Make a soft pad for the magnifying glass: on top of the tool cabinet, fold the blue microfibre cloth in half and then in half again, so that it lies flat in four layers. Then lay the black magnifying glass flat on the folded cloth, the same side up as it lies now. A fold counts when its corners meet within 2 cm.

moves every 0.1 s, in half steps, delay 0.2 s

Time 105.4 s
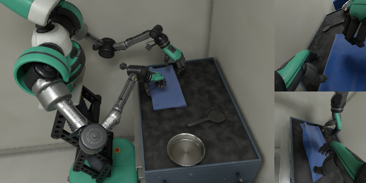C543 R493704466500600500561500579052t515514625i521580625m504580626r487581622l473583609e440667373 L523704500500600501421499562052t515487624i521420625m504419625r487420622l472417609e433687544

R499502520500466500500 L504502483500536500500
R501504522500468500500 L504504483500534500500
R502508530502470500500 L502508484498534500500
R501514536500470500500 L500512484498536500500
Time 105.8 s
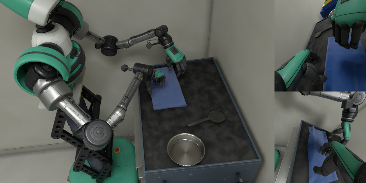C543 R493704471500600499540501592052t515514625i521580625m504580626r487581622l473583609e444667376 L524705497500600501440499580052t515487624i521420625m504419625r487420622l472417609e437684543

R500516542500470500500 L498514484500536500500
R500518544500470500500 L496516484500534500500e520480497
R503520546500470500500 L496516484500534500500e521476503
R502518544500470500500 L496516486500534500500e522476501
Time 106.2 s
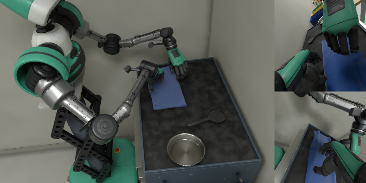C543 R493707478500600500518500598052t515514625i521580625m504580626r487581622l473583609e448668383 L524707493500600500463500593052t515487624i521420625m504419625r487420622l472417609e442680542

R502516540500474500500 L496514488498530500500e522478499
R501514532500480500500 L497510490498524500500e518480501
R501506518502490500500 L499504494500514500500e512486502
hold
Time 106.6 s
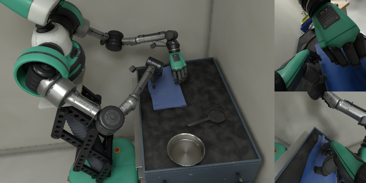C543 R494711487500600499497501600052t515514625i521580625m504580626r487581622l473583609e453669393 L523711490500600500486500599052t515487624i521420625m504419625r487420622l472417609e446675542

hold
R500498498500500500500
R500502500 L498502500
R502508500 L500508502
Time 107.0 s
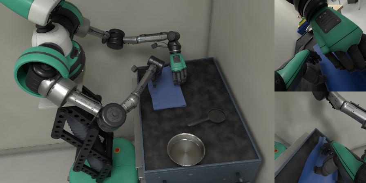C543 R494712489500600500492500600052t515514625i521580625m504580626r487581622l473583609e454669396 L523711489500600500493500600052t515487624i521420625m504419625r487420622l472417609e448674542

R502516500 L500514502
R502522498 L500520500
R502526498 L500526500
R502524498 L500524500
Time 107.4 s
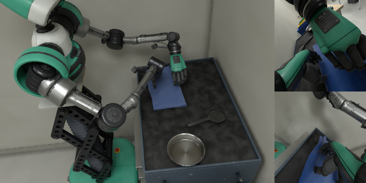C543 R494714489500600500492500600052t515514625i521580625m504580626r487581622l473583609e453670396 L523713489500600500492500600052t515487624i521420625m504419625r487420622l472417609e447674542

R502520500 L500518500
R500512500 L500510502
Lm500500501
Rm500501500 L500506502
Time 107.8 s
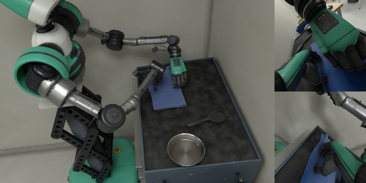C543 R494718489500600500492500600051t515514625i521580625m504580626r487581622l473583609e452671396 L523717489500600500492500600052t515487624i521420625m504420625r487420622l472417609e447675541

Lm501500501
Rt500503500i500497500m500497500r500497500l500497500 Lt500497500i500502501m501502501r500503500l500503500
Rt500505500i500495500m500495500r500495500l500495500 Lt500495500i500505500m500505500r500505500l500506500
Rr500495500l500495500 L500506500t500495500m500505500r500505500
Rt500505500i500495500m500495500r500495500l500495500 Lt500495500i500506500m500505500r500506500l500506500
